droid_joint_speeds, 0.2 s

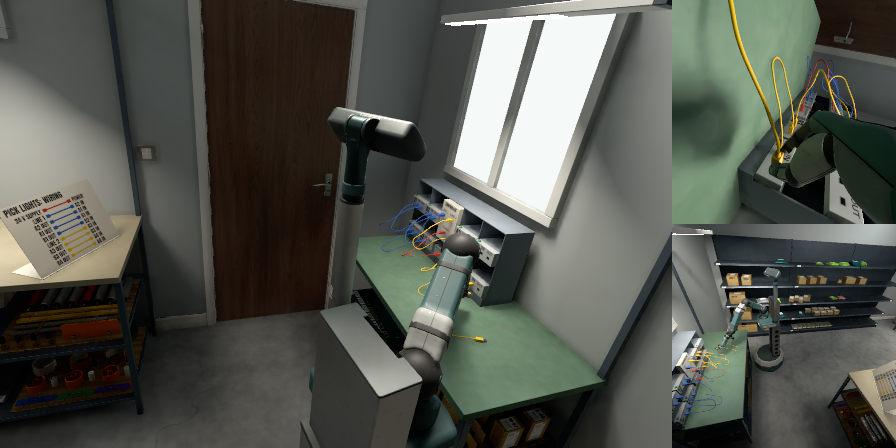R joints -34 48 94 -26 -71, 671 387 94, 84 -11 -53, 11 99 -4, 2, tips 16 36 124, 15 62 126, 6 45 63. Torso joints 637. Base. Camera -440 -445 918, 45 79 -41, 89 -45 10

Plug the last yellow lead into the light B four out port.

[-0.01, 0.33, -0.55, 0.19, 0.02, 1.00, -0.001, 0.017, -0.004, 0.002, -0.018, -0.005, 0.000, 0.000, 0.000, 0.000, 0.000, 0.000, 0.00]
